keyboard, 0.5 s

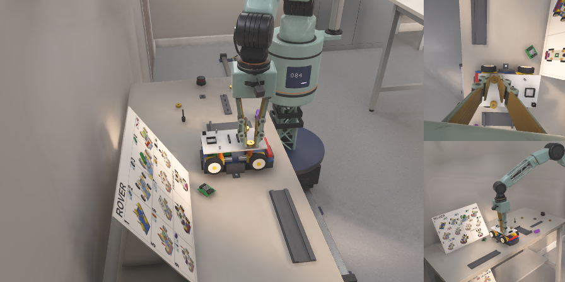R 102 677 961, 0 100 0, -100 0 0, 23. Base. Camera 798, -2 58 81, 100 3 0

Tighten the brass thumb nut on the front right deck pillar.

> e45 x14
